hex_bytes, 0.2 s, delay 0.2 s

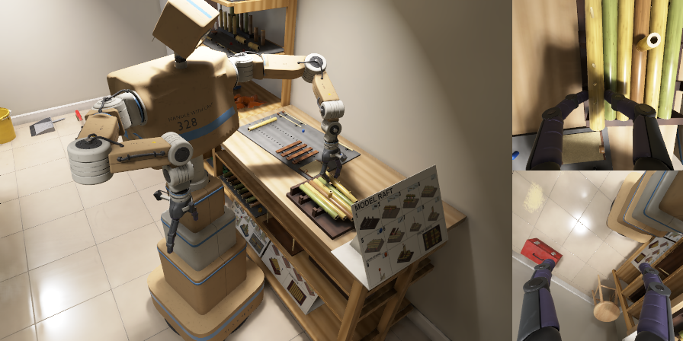R -220 806 750, -6 100 -1, 38 3 92, 126, tips 0 -74 146, 0 74 147. L 329 929 1177, 10 98 -17, -84 0 -54, 20, tips 0 17 145, 0 -20 147. Base. Camera 1010, 0 60 80, 100 -1 0

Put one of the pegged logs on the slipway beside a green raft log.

800800800800800800000800800800800800800800800800800800800CB4800800800800800800800800800
